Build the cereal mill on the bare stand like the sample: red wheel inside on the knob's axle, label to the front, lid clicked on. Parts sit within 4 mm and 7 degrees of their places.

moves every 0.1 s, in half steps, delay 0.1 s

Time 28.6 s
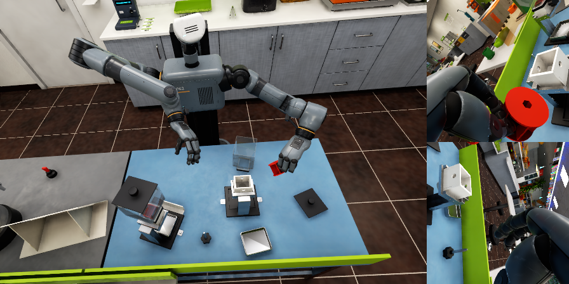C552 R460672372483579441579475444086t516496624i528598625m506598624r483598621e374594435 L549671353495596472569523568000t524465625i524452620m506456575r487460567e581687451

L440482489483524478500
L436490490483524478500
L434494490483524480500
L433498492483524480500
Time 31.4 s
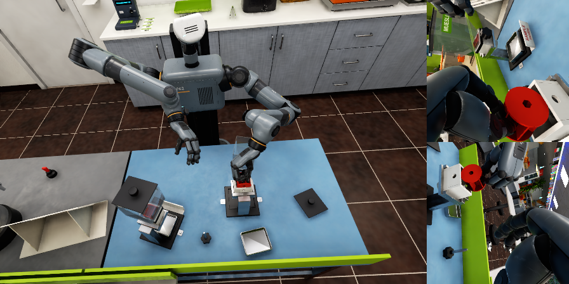C552 R460672371483579441579474444086t516496624i528598625m506598624r483598621e374594435 L511677347511583445598501520000t524465625i524452620m506456575r487460567e575685438

L500506514482500500500
L501506512480500500500
L501508508486500500500
L500508502
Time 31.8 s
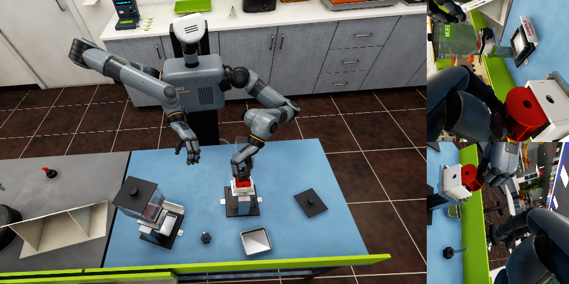C552 R460672372483579441579474444086t516496624i528598625m506598624r483598621e374594435 L512679349511575435598503520000t524465625i524452620m506456575r487460567e577689445

L500510498
L500512500
L500510500
L500510500
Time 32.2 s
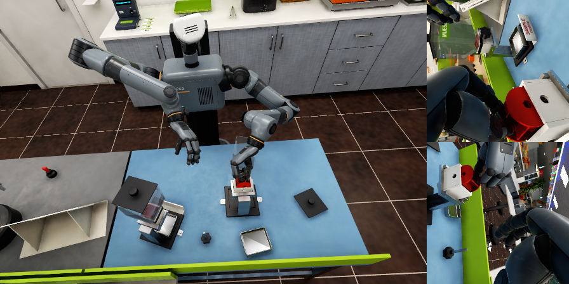C552 R460672371483579441579474444086t516496624i528598625m506598624r483598621e374594435 L511681349511575434598503520000t524465625i524452620m506456575r487460567e577690445

L498510500
L498510500
L498510500
L500510500
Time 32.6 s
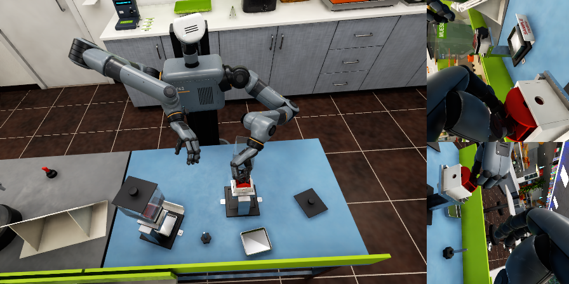C552 R460672371483579441579474444086t516496624i528598625m506598624r483598621e374594435 L511683349511575434598503520000t524465625i524452620m506456575r487460567e577691446

L500510500
L500510500
L500510502
L500508502e497510504
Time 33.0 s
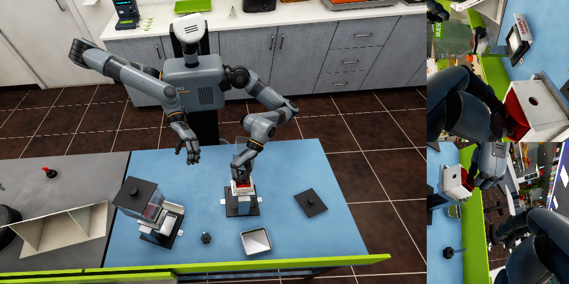C552 R460672371483579441579474444086t516496624i528598625m506598624r483598621e374594435 L511685349511575434598503520000t524465625i524452620m506456575r487460567e576692447

L498508500
L498510500
L498508500
hold
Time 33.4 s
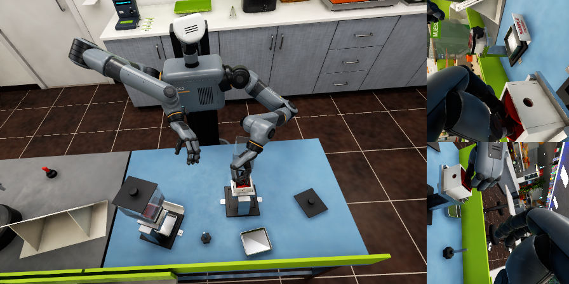C552 R460672372483579441579474444086t516496624i528598625m506598624r483598621e374594435 L511687349511575434598503520000t524465625i524453620m506456575r487460567e576693448

hold
Lt500505500i500497502
Lt501509499i500496503
Lt503507498i500495503
Lt502510499i500495503
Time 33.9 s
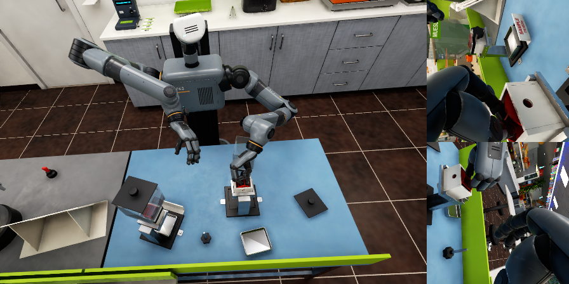C552 R460672372483579441579474444086t516496624i528598625m506598624r483598621e374594435 L511687349511575434598503520001t525471624i524450622m506456575r487460567e576693448

Lt501509500i501495503
Lt499510501i500494502
Lt499504501i501492503
Lt499498501i501491503
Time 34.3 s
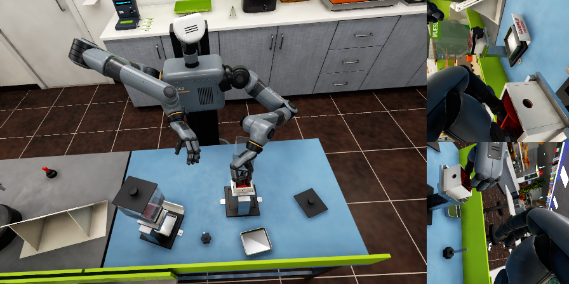C552 R460672372483579441579474444086t516496624i528598625m506598624r483598621e374594435 L511687349511575434598503520007t525476623i524447624m506456575r487460567e576693448

Lt499492501i501490503
Lt499490500
Lt500490500i500495500
Lt501497500i500497500
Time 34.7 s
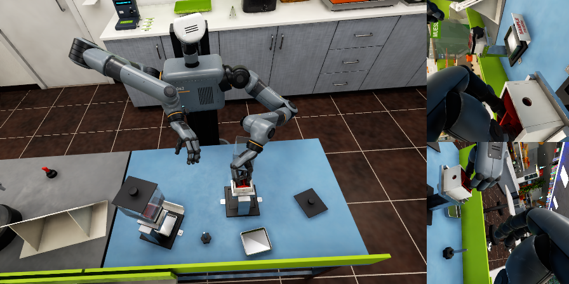C552 R460672372483579441579474444086t516496624i528598625m506598624r483598621e374594435 L511687349511575434598503520002t523468624i524442626m506456575r487460567e576693448

Lt501505500i500500499
L500500500t501508501i500504499
L500484504t500512500i499506498
L501464508t500516500i499506499
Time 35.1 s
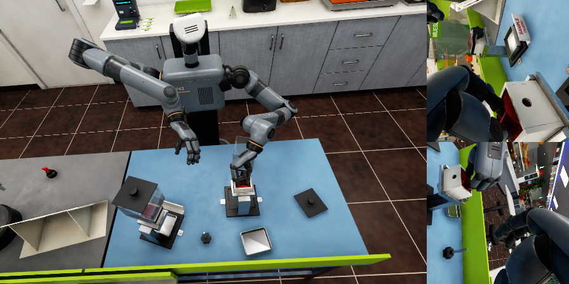C552 R460672372483579441579474444086t516496624i528598625m506598624r483598621e374594435 L511687349511575435598503520003t524470624i524445624m506456575r487460567e576693447

L505448511500498500500t500507500i500502500
L516438512498494500500t500497500i500498501
L537428510498480502500t500492500i500497501
L557418503497468504500i500497501
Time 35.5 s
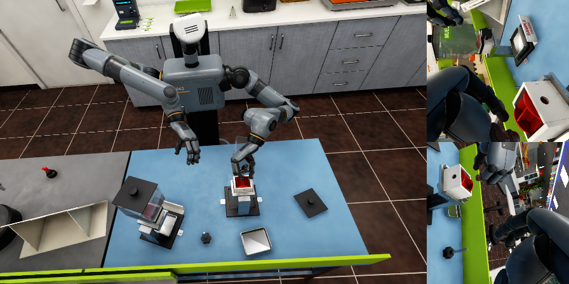C552 R460672371483579441579474444086t516496624i528598625m506598624r483598621e374594435 L514675351513574434597504524009t524477624i524447624m506456575r487460567e578688446

L562412498497464504500t500496500
L560412499497462504500
L569418508497462504500e511468495
L579430521497462504500
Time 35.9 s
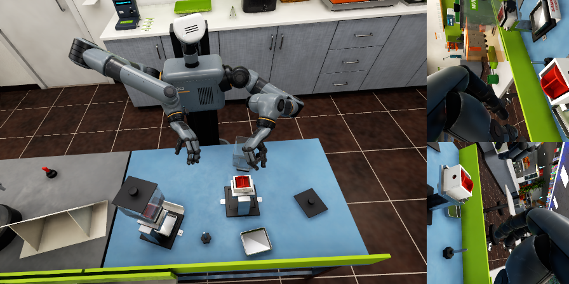C552 R460672372483579441579474444086t516496624i528598625m506598624r483598621e374594435 L526658351526573437588508546005t524472624i524445624m506456575r487460567e580681444

L586444530497462504500
L591458533495462505500
L593470537496462502500
L593476539496462502500
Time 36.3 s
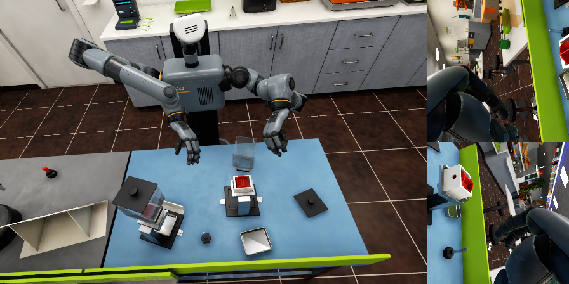C552 R460672372483579441579474444086t516496624i528598625m506598624r483598621e374594435 L545645357540573445571513569005t524472624i524445624m506456575r487460567e584677449

L592480545495464507500
L595484549495464511500
L597484551492468515500e495532527
L597482553488472520500
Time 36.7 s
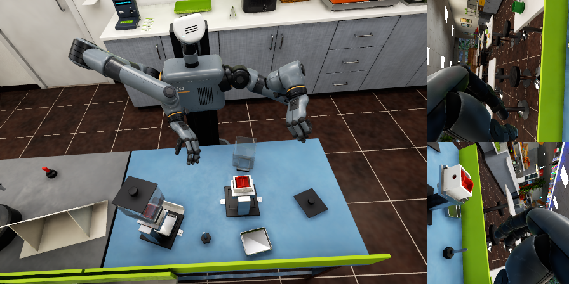C552 R460672372483579441579474444086t516496624i528598625m506598624r483598621e374594435 L569640368550574455546521586005t524472624i524445624m506456575r487460567e585682458

L599488554489472524500
L600492556489472524500
L595492555489474524500
L591492555489474524500
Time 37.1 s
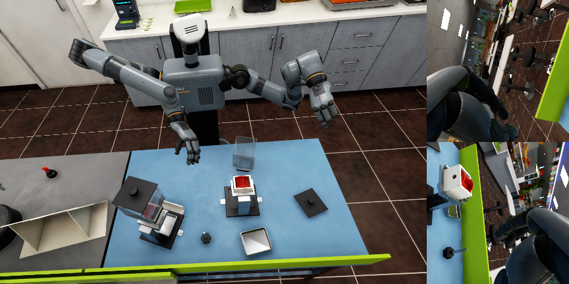C552 R460672371483579441579474444086t516496624i528598625m506598624r483598621e374594435 L591637380545579457523536590005t524472624i524445624m506456575r487460567e583689462

L594492557489472524500
L596494559489472524500
L596494561487472524500
L594494559487472522500
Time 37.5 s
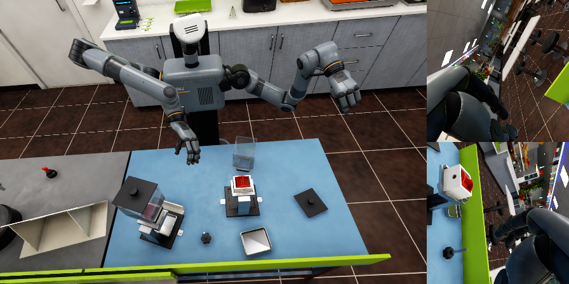C552 R460672371483579441579474444086t516496624i528598625m506598624r483598621e374594435 L612635393538582458497546589005t524472624i524445624m506456575r487460567e582692464

L594496557489474522500
L596496557489474524500
L596498559487472524500
L594500559487472522500
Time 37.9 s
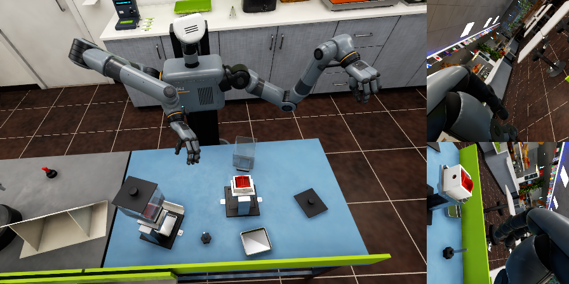C552 R460672371483579441579474444086t516496624i528598625m506598624r483598621e374594435 L633634406531585457471552581005t524472624i524445624m506456575r487460567e583690465

L594500561487472522500
L594498561487472524500
L594496559489472524500
L596496557489474522500
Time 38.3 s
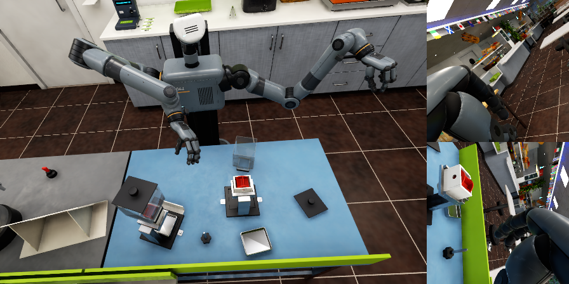C552 R460672372483579441579474444086t516496624i528598625m506598624r483598621e374594435 L654635420524585454446551567005t524472624i524445624m506456575r487460567e586684466

L591498553488474520500
L578500549490476517500
L559500537492482513500
L537500522495488507500
